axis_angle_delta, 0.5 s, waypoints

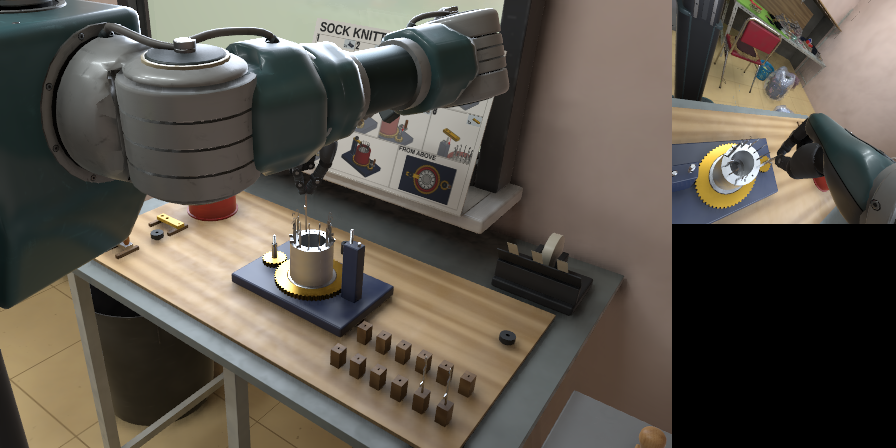R 537 -4 199, -6 10 -99, -66 75 11, 0, tips 15 42 124, 16 54 125, 7 45 63, -10 43 56, -22 41 51. Base. Camera -275 -455 636, 79 38 -48, 45 -89 4

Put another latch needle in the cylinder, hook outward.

position: 0.0 0.0 -1.2; thumb: 0.1 1.1 -0.4; index: 0.2 -1.2 -0.4; middle: 0.0 -0.1 0.0; ring: 0.0 -0.1 0.0; little: 0.1 -0.1 0.1
base: 0.0 0.0 0.0
